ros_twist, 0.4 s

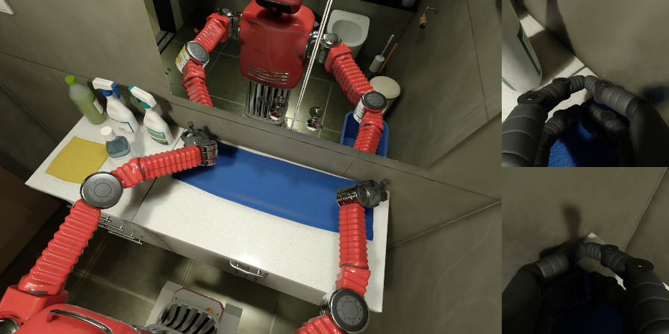R 799 -580 45, 56 -58 -59, -72 -69 0, 0, tips 18 -5 147, 18 6 148, -18 9 149, -18 -9 148. L 793 190 45, 54 60 -59, 74 -67 0, 0, tips 19 4 147, 18 -6 148, -18 -9 149, -18 8 149. Camera 257 -206 922, 48 11 -87, 32 -95 5

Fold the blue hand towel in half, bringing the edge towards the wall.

right_twist: {linear: {x: 0.004, y: 0.000, z: 0.004}, angular: {x: 0.00, y: 0.00, z: 0.00}}
right_gripper: {position: 0.000}
right_thumb: {thumb_x: 0.000, thumb_y: -0.018, thumb_z: 0.005}
right_index: {index_x: 0.000, index_y: 0.023, index_z: 0.007}
right_middle: {middle_x: 0.000, middle_y: 0.022, middle_z: 0.006}
right_ring: {ring_x: 0.000, ring_y: -0.021, ring_z: 0.007}
left_twist: {linear: {x: 0.004, y: -0.001, z: 0.006}, angular: {x: 0.00, y: 0.00, z: 0.00}}
left_gripper: {position: 0.000}
left_thumb: {thumb_x: 0.000, thumb_y: 0.020, thumb_z: 0.005}
left_index: {index_x: 0.000, index_y: -0.024, index_z: 0.009}
left_middle: {middle_x: 0.000, middle_y: -0.021, middle_z: 0.005}
left_ring: {ring_x: 0.000, ring_y: 0.023, ring_z: 0.005}
